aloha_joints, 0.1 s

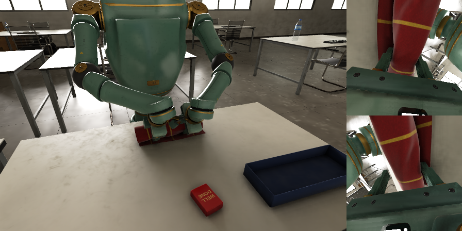R joints 64 9 -76 62 141 -137 15, 395 -62 46, -67 0 -74, 74 0 -67, 74. L joints 64 8 -75 57 144 -141 15, 395 69 40, -71 0 -71, -71 0 71, 52. Torso joints 303. Base. Camera 1029 -187 461, -83 27 -48, 31 95 0
[1.111, 0.140, -1.301, 0.989, 2.515, -2.464, 0.256, 0.47, 1.126, 0.162, -1.321, 1.077, 2.464, -2.391, 0.263, 0.68, 0.303, 0.000, 0.000, 0.000]

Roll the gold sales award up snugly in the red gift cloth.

[1.114, 0.138, -1.303, 0.988, 2.518, -2.465, 0.258, 0.44, 1.113, 0.189, -1.295, 1.159, 2.396, -2.365, 0.285, 0.75, 0.303, 0.000, 0.000, 0.000]
